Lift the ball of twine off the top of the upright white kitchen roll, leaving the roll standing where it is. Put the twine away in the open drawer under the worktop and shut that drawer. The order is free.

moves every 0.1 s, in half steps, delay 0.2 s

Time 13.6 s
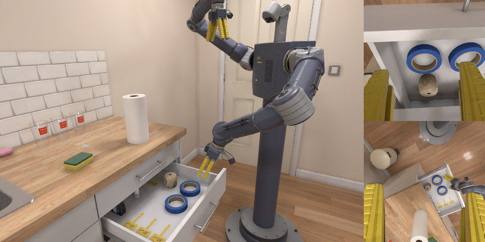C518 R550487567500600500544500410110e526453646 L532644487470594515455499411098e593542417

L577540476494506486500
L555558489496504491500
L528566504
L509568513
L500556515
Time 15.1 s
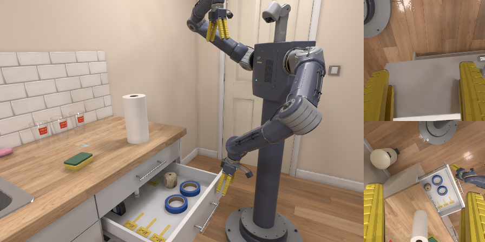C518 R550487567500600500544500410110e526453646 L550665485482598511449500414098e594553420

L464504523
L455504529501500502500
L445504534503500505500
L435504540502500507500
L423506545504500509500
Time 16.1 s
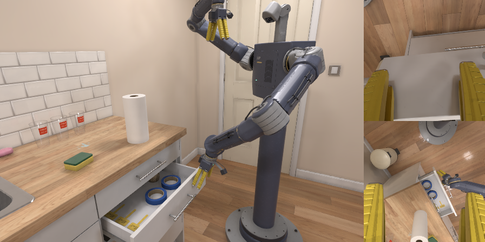C518 R550487567500600500544500410110e526453646 L518667504471594517449500414098e577560438

L418502548508500515500e466514548
L419500546508500515500
L424498541508500515500
L436498534506500514500
L446498529504500514500
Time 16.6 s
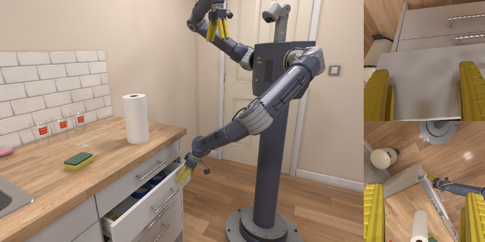C518 R550487567500600500544500410110e526453646 L496667517459588525449501414098e569565451

L453502526505500512500
L462502523506500510500
L475502516
L488502507501498502500
hold
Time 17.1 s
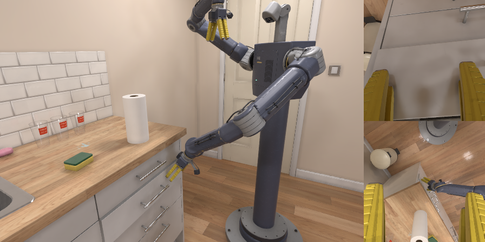C518 R550487567500600500544500410110e526453646 L485667524451582529449500414098e566570459

hold
hold
L519496491497500497500
L539492478496500493500
L556488464494500490500
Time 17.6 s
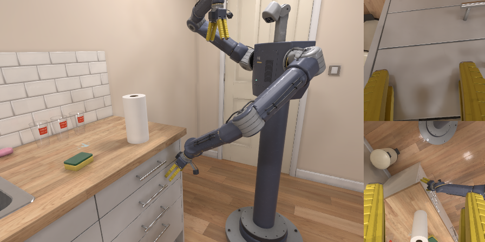C518 R550487567500600500544500410110e526453646 L486667523451583528450500414098e567570458

L568486457493502488500
L570486457491502487500
L567488463494500486500
L556490470495500488500
L539494478496500491500
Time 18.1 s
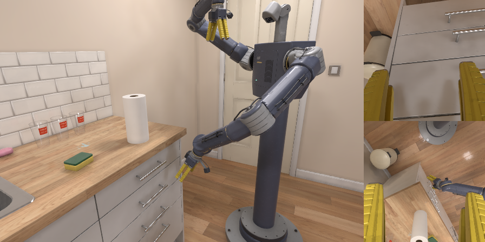C518 R550487567500600500544500410110e526453646 L503663513460589523449500414098e572562444

L522498488
L507498496499500498500
hold
hold
hold
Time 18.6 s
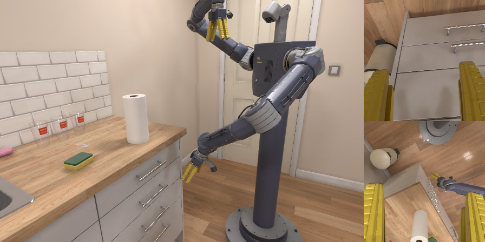C518 R550487567500600500544500410110e526453646 L509662510463591521449500414098e574560441

hold
hold
hold
hold
hold
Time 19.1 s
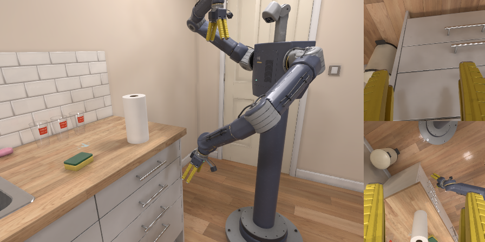C518 R550487567500600500544500410110e526453646 L509662510464591521449500414098e573560441

hold
hold
hold
hold
hold
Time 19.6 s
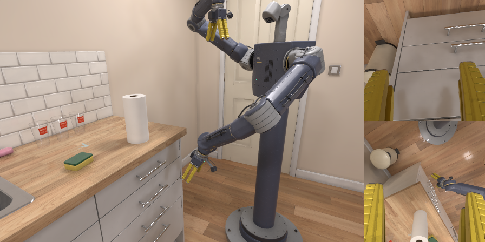C518 R550487567500600500544500410110e526453646 L509662510464591521449500414098e573560441

done
